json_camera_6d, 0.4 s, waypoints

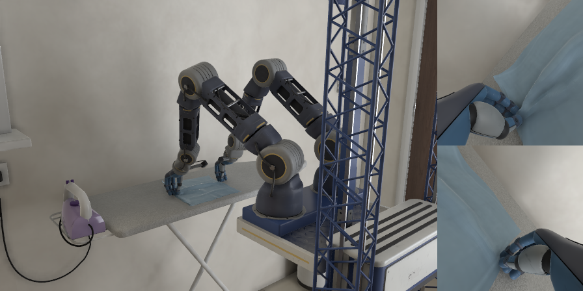R 12 147 1822, 1 97 25, -58 -20 79, 0, tips 14 42 104, 18 49 105, 4 38 105, -11 38 102. L -171 186 1675, 1 97 25, 68 18 -71, 0, tips 13 -37 102, 17 -48 104, 3 -47 104, -10 -45 102. Camera 1498, 0 -97 -25
{"right": {"position": [0.012, 0.147, 1.822], "rotation": [-0.816, 0.152, -0.557, -0.578, -0.202, 0.791], "gripper": 0.000, "thumb": [0.014, 0.042, 0.104], "index": [0.018, 0.049, 0.105], "middle": [0.004, 0.038, 0.105], "ring": [-0.011, 0.038, 0.102]}, "left": {"position": [-0.171, 0.186, 1.675], "rotation": [0.732, -0.177, 0.658, 0.681, 0.179, -0.710], "gripper": 0.000, "thumb": [0.013, -0.037, 0.102], "index": [0.017, -0.048, 0.104], "middle": [0.003, -0.047, 0.104], "ring": [-0.010, -0.045, 0.102]}}

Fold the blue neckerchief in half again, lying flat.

{"right": {"position": [0.012, 0.121, 1.816], "rotation": [-0.816, 0.152, -0.558, -0.578, -0.201, 0.791], "gripper": 0.000, "thumb": [0.014, 0.047, 0.101], "index": [0.018, 0.044, 0.104], "middle": [0.004, 0.037, 0.104], "ring": [-0.011, 0.040, 0.102]}, "left": {"position": [-0.172, 0.160, 1.668], "rotation": [0.732, -0.177, 0.658, 0.682, 0.180, -0.709], "gripper": 0.000, "thumb": [0.013, -0.041, 0.100], "index": [0.017, -0.045, 0.103], "middle": [0.003, -0.046, 0.104], "ring": [-0.010, -0.045, 0.102]}}
